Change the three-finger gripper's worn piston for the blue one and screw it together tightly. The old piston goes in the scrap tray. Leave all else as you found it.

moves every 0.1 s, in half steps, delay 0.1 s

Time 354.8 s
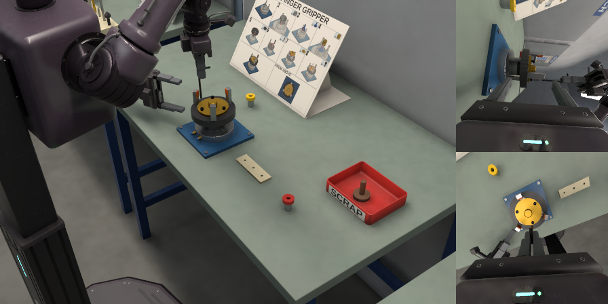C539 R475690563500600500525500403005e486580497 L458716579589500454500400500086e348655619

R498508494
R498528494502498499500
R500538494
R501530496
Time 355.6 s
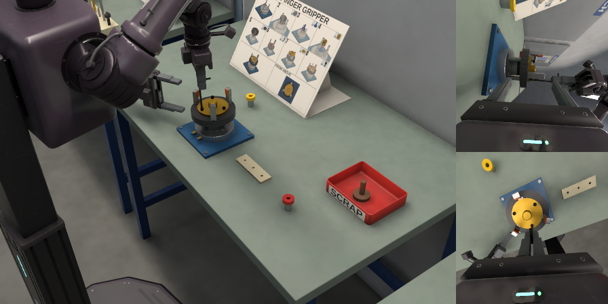C539 R474699562500600500526500403005e488584500 L458716579589500454500400500086e348655619

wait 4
R499500496
hold
R498500494
hold
hold
R498500494498548501500
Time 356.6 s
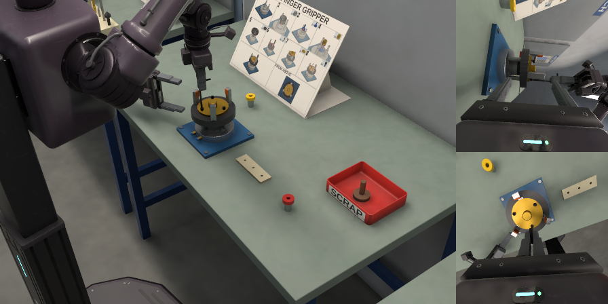C539 R474699562501600501526500403005e488584500 L458716579589500454500400500086e348655619

R500500494498598501500
R500502492501616502500
R498502492502616501500
R498502492501616502500e524528495
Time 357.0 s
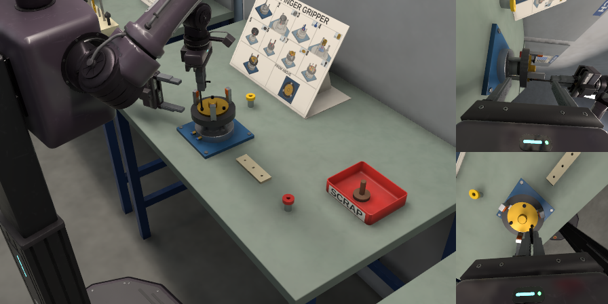C539 R474699562501600500458500409005e494590499 L458716579589500454500400500086e348655619

R496500495501616502500
R495500495500618500500
R495500495500618500500
R495502497502616501500
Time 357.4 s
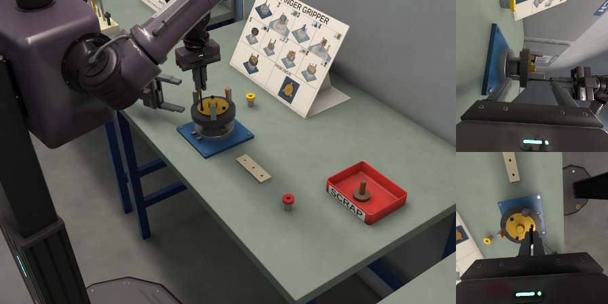C539 R473699561501600499403500475005e498596498 L458716579589500454500400500086e348655619

R495502497502616501500e513528502
R496502499500616500500
R496502501500616500500
R496502501500616500500
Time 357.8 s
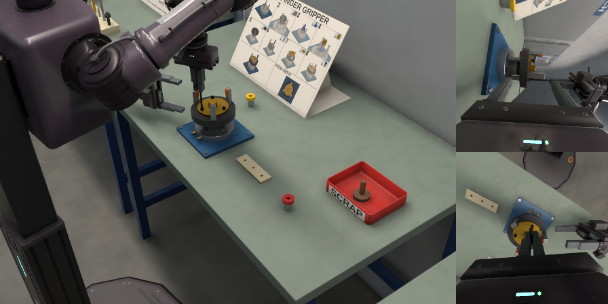C539 R472699561500600500419500559005e501602498 L458716579589500454500400500086e348655619

R496500501500616500500e508524506
R499500502502616499500e498504507
R499502502502618499500e498504507
R501502502500618500500e497498505
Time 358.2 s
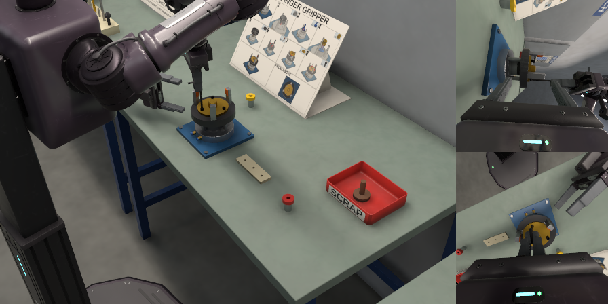C539 R472699562500600500494500600005e502605499 L458716579589500454500400500086e348655619

R503500503500616500500e498502507
R502500501500616500500e497500505
R504500501500616500500e499502504
R504500499500616500500e501502502
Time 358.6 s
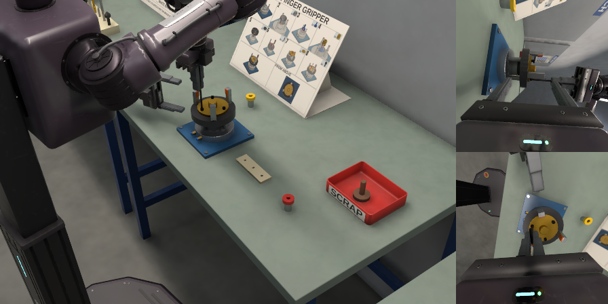C539 R472699563500600500574500567005e502605500 L458716579589500454500400500086e348655619

R506500498500616500500e499500502
R505500496500616500500
R505500496500608500500
R503494497500566500500
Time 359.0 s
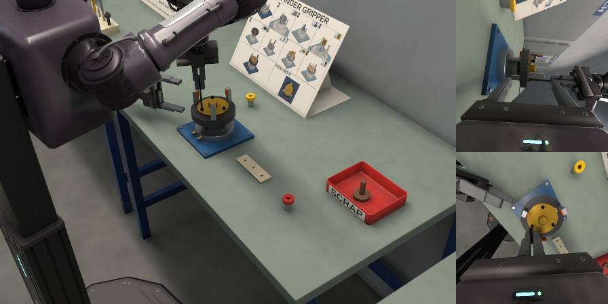C539 R473699564500600500599500486005e503607499 L458716579589500454500400500086e348655619

R501488496500516500500
R497488497500456500500
R493494498500406500500
R493498498502388499500
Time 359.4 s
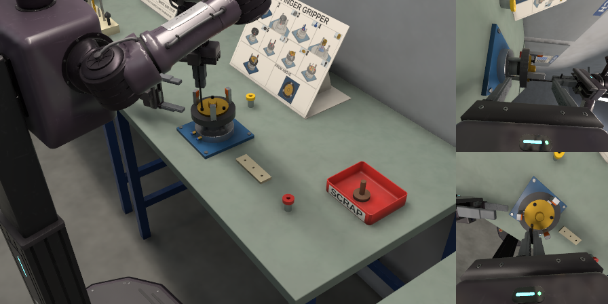C539 R473698563500600500600500492005e502606499 L458716579589500454500400500086e348655619

R495498495502386499500e487476504
R496498493500384500500
R496498493500384500500
R496500493500384500500e484474502
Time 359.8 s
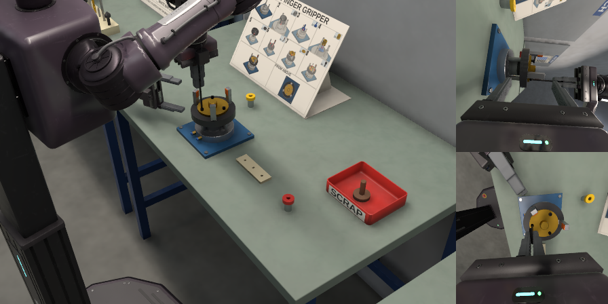C539 R472698563500600500570500572005e500601499 L458716579589500454500400500086e348655619

R498500492500384500500e482470501
R500498492502384499500e483472499
R502498491502384499500e485474498
R501498489500384500500e484474501
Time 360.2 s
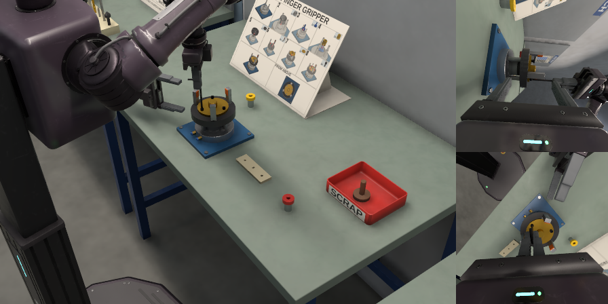C539 R472698562500600500489500599005e496594499 L458716579589500454500400500086e348655619

R502498491500384500500e482474501
R504498493500384500500e480474502
R505498495500384500500
R505498495500384500500
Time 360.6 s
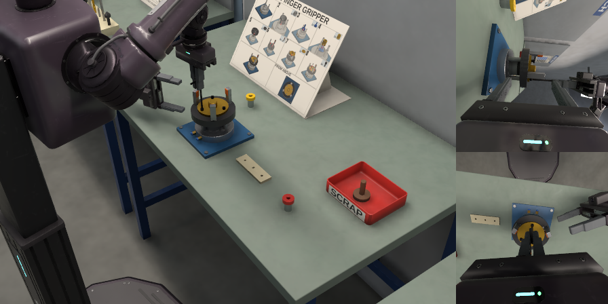C539 R472698561500600500416500554005e492588499 L458716579589500454500400500086e348655619

R505500496500384500500e474476505
R506498498500384500500
R504498499500384500500e495496504
R504498499501384502500e509510502
